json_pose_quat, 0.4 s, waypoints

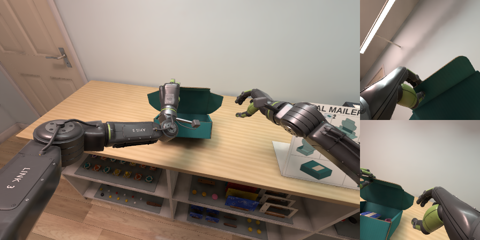R 576 -222 1094, 47 39 -79, 88 -20 43, 38, tips 15 21 124, 23 73 125, 7 74 125, -10 40 66, -21 39 60. L 710 16 1102, 96 -6 -28, -28 2 -96, 0, tips 15 -39 122, 24 -52 124, 5 -52 125, -10 -43 56, -22 -42 51. Base. Head 0 41. Camera 107 -2 1448, 75 0 -66, 0 -100 0
{"right": {"position": [0.576, -0.222, 1.094], "rotation": [0.012, 0.705, 0.631, 0.325], "gripper": 0.038, "thumb": [0.015, 0.021, 0.124], "index": [0.023, 0.073, 0.125], "middle": [0.007, 0.074, 0.125], "ring": [-0.010, 0.040, 0.066], "little": [-0.021, 0.039, 0.060]}, "left": {"position": [0.710, 0.016, 1.102], "rotation": [0.412, -0.548, 0.583, -0.436], "gripper": 0.000, "thumb": [0.015, -0.039, 0.122], "index": [0.024, -0.052, 0.124], "middle": [0.005, -0.052, 0.125], "ring": [-0.010, -0.043, 0.056], "little": [-0.022, -0.042, 0.051]}, "base": [0.000, 0.000, 0.000], "head": [-0.001, 0.720]}

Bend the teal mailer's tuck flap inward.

{"right": {"thumb": [0.015, 0.020, 0.124], "middle": [0.007, 0.073, 0.125], "little": [-0.021, 0.039, 0.059]}, "left": {"position": [0.714, 0.016, 1.108], "rotation": [0.369, -0.578, 0.615, -0.389], "thumb": [0.016, -0.061, 0.112], "index": [0.020, -0.039, 0.119], "middle": [0.005, -0.035, 0.115], "ring": [-0.011, -0.042, 0.057], "little": [-0.021, -0.042, 0.051]}, "head": [0.002, 0.720]}
